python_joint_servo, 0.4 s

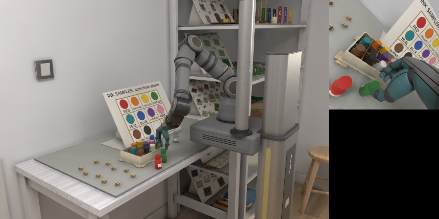R joints -35 44 53 119 -77 75 151, 209 330 84, 0 0 -100, 96 -27 0, 29, tips 13 18 104, 18 60 105, 4 60 105. Torso joints 584. Base. Camera -578 1282 559, 61 -75 -25, -78 -63 -2
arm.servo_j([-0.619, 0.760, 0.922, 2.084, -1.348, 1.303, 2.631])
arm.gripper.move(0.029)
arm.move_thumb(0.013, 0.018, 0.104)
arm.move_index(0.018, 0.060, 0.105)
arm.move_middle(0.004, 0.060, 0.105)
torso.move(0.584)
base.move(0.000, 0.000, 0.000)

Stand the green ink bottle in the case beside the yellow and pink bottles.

arm.servo_j([-0.649, 0.809, 0.878, 2.076, -1.390, 1.282, 2.671])
arm.gripper.move(0.015)
arm.move_thumb(0.013, 0.025, 0.104)
arm.move_index(0.018, 0.052, 0.105)
arm.move_middle(0.004, 0.052, 0.105)
